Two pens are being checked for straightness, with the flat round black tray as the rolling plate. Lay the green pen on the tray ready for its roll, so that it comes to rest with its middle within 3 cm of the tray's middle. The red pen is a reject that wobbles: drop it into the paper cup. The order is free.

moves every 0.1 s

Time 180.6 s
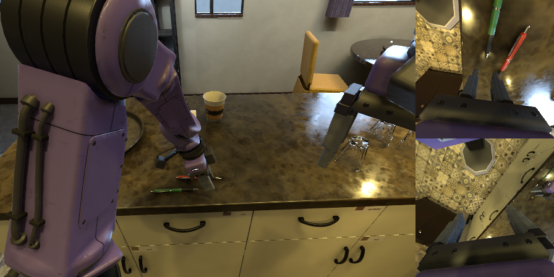C539 R549549295500600500426500567094e588523227 L503628361531595502494500600030e479513304

L466499495
L465501496
L472503496e490498501
L481503497
L491502498
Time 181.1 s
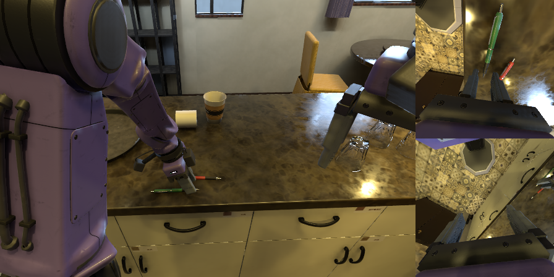C539 R549549295500600500426500567094e589523227 L491628359531595502494500600030e473511304

hold
L499500500
hold
hold
hold
L497499500
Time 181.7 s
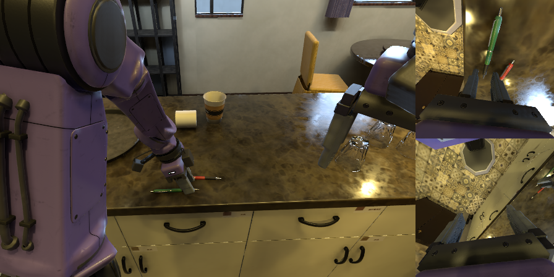C539 R549549295500600500426500567094e589523227 L490629359531595502494500600030e473511304

L493498499
L486497498
L483498497
L483500497e496499499
L486502498e501501501
